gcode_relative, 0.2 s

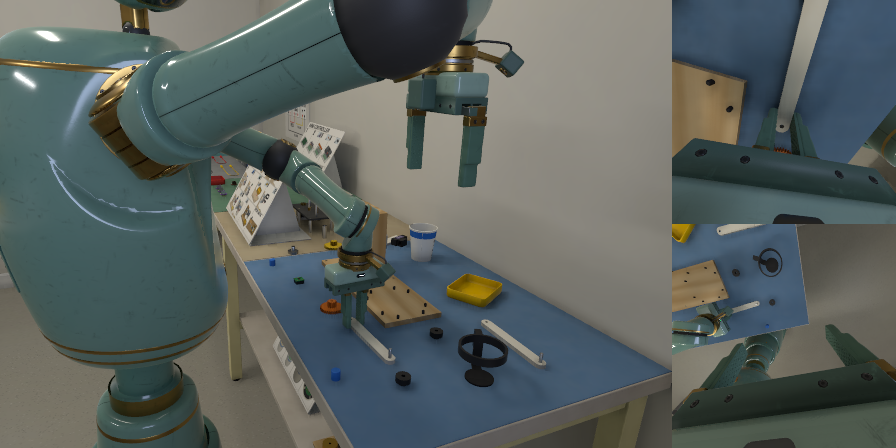R 392 -286 369, 0 0 -100, 0 -100 0, 110. L 395 -35 14, 0 0 -100, -100 -6 0, 19. Base. Camera 23 -808 486, 37 88 -30, 92 -39 2

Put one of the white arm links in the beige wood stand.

T2 G91 G1 X-0.5 Y-0.2 Z-0.5 A0.0 B0.0 C0.0 S10.3
